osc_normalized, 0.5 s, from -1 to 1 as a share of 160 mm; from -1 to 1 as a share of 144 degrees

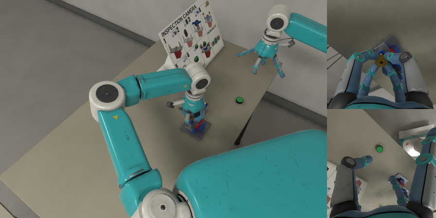R 498 -275 220, 0 0 -100, -55 84 0, 50, tips 0 -32 123, 93 0 111, 0 32 123, -95 0 110. L 406 40 129, 0 0 -100, 69 72 0, 19, tips 0 16 123, 17 0 123, 0 -16 123, -16 0 123. Camera -109 305 897, 60 -18 -78, -29 -96 0

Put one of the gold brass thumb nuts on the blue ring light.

[0.000, 0.000, 0.000, 0.000, 0.000, 0.000, 0.20, 0.000, 0.000, 0.000, 0.000, 0.000, 0.000, 0.000, 0.000, 0.000, 0.000, 0.000, 0.000, -0.008, -0.002, -0.019, 0.000, 0.000, 0.000, 0.93, 0.000, 0.000, 0.000, 0.000, 0.000, 0.000, 0.000, 0.000, 0.000, 0.000, 0.000, 0.000]
